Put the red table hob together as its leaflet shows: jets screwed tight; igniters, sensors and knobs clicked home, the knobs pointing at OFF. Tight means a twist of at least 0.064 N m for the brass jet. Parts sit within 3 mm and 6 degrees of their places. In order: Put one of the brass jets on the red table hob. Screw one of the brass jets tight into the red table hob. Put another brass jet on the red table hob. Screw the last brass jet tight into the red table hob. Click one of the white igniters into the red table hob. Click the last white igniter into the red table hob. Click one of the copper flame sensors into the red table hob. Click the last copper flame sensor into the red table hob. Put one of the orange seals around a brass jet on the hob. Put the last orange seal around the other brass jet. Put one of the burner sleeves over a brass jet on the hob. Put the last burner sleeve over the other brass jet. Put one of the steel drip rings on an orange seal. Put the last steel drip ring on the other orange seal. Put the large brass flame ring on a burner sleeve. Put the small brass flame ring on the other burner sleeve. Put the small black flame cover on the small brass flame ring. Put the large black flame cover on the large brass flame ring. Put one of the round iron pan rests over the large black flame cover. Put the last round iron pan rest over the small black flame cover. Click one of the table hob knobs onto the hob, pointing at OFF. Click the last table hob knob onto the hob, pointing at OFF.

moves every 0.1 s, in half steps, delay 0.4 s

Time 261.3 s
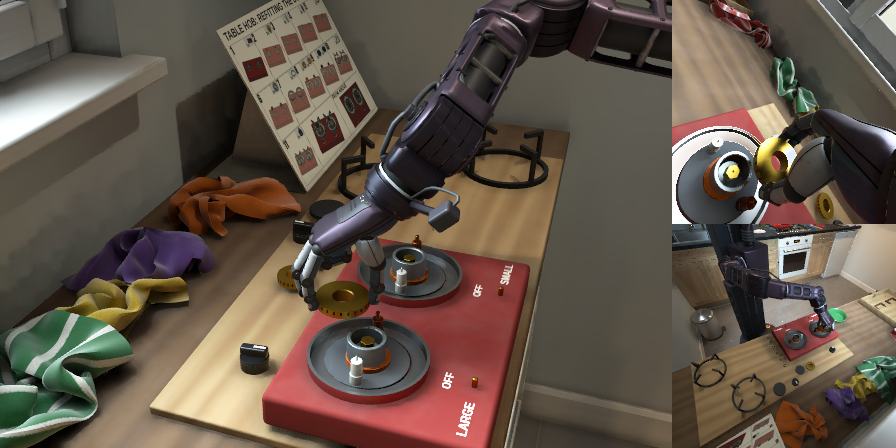C529 R503615415500600500400500494050t513506604i520569605m505569605r492535547l482534543e560553474

hold
hold
hold
R500500500
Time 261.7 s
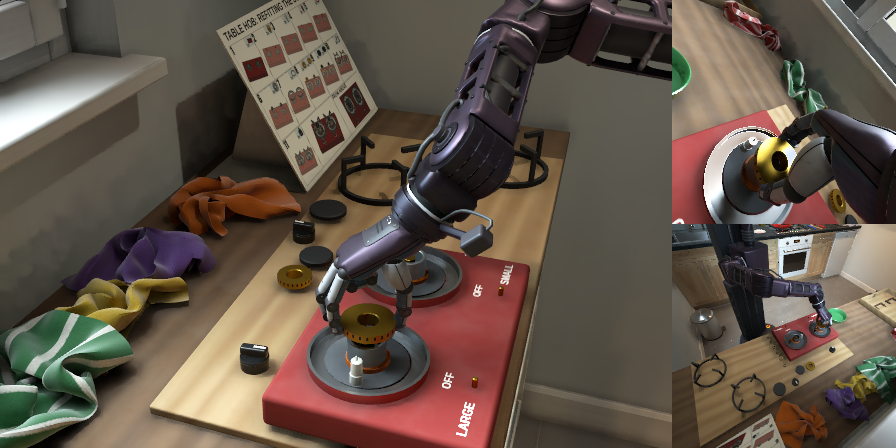C529 R508618409500600500400500494050t513506604i520569605m505569605r492535547l482535543e560554470

R500502500
R500506500
R500506500
R502508501
R503508499
R503510499
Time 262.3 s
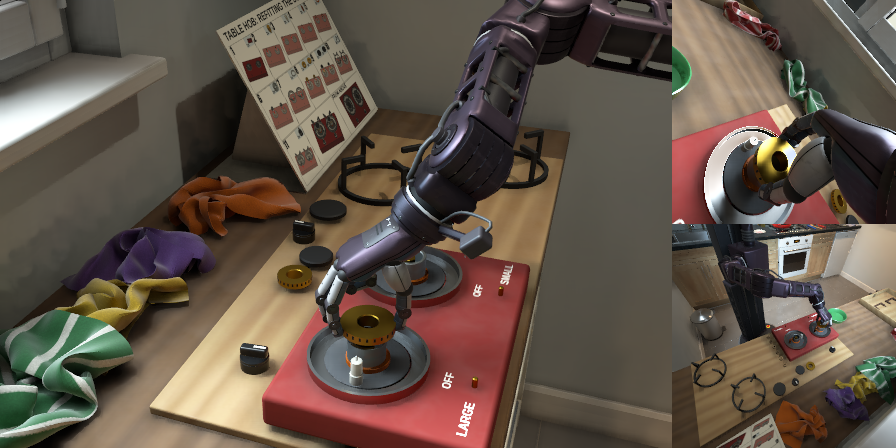C529 R508618409500600500400500494050t513506604i520569605m505569605r491536547l482535543e559554470

R503508499
R503506499
hold
hold
